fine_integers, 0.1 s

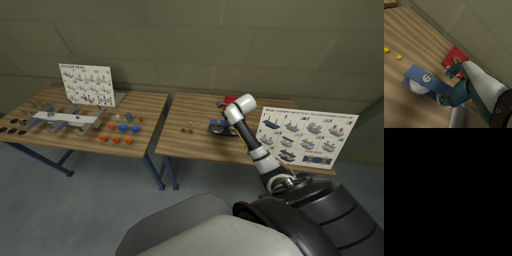R 472 -433 140, 0 1 -100, 87 -50 0, 58, tips 15 10 125, 24 83 125, 6 83 125, -10 41 66, -22 39 59. Base. Head -22 50. Camera 63 -34 692, 60 -24 -77, -37 -93 0
47206,-43275,14029,-27138,-15741,-70,5794,1473,1042,12452,2381,8327,12531,638,8346,12520,-1009,4056,6565,-2153,3928,5938,0,0,0,-3841,8719

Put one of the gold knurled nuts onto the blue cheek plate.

47505,-42771,15736,-27153,-15755,-10,5772,1472,1067,12455,2379,8321,12534,638,8403,12506,-1010,4064,6511,-2138,3928,5941,12,10,-3,-3839,8719
